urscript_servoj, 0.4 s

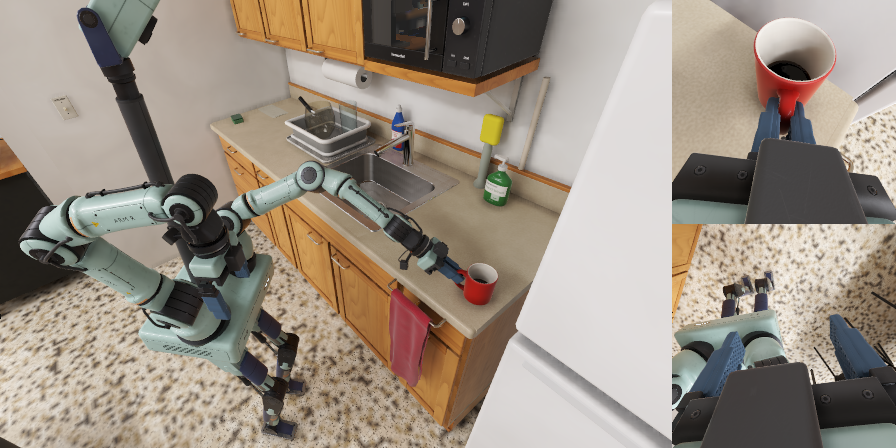R joints 7 -23 16 101 -15 98 4, 191 -247 1201, 0 0 -100, 0 -100 0, 94. L joints 2 53 23 68 -87 17 51, 687 55 950, 79 -23 -58, -28 -96 0, 14. Torso joints 321. Camera 510 -637 1706, -18 76 -63, 98 15 -10
servoj([0.1194, -0.4038, 0.2741, 1.7613, -0.2552, 1.7064, 0.0752]) # right
rq_move(0) # right
servoj([0.0422, 0.9257, 0.4081, 1.1840, -1.5174, 0.3042, 0.8815]) # left
rq_move(218) # left
set_torso([0.321])

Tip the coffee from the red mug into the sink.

servoj([0.0424, 0.9278, 0.4087, 1.1818, -1.5160, 0.3049, 0.8792]) # left
rq_move(255) # left
